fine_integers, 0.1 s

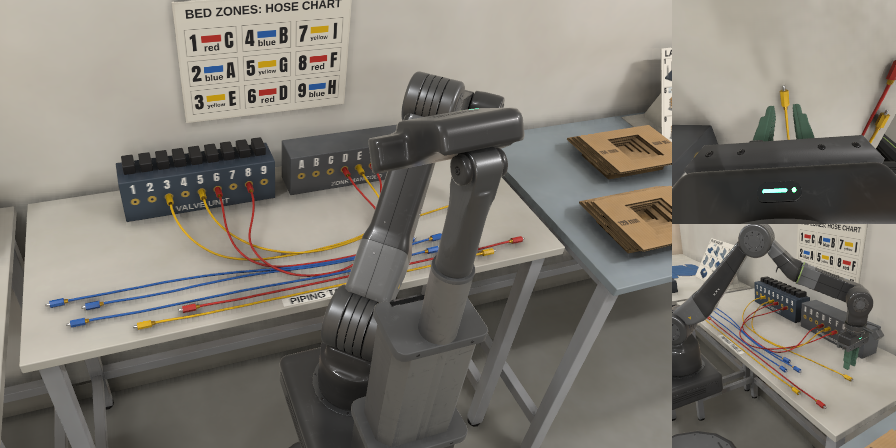R 479 -472 63, 0 0 -100, -99 -10 0, 25. Base. Camera -611 331 1006, 71 -28 -65, -33 -94 6
47881,-47160,6344,-23331,21023,55,2476,0,0,0

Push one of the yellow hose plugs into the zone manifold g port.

47794,-47137,5547,-23332,21021,65,2476,7,0,-3
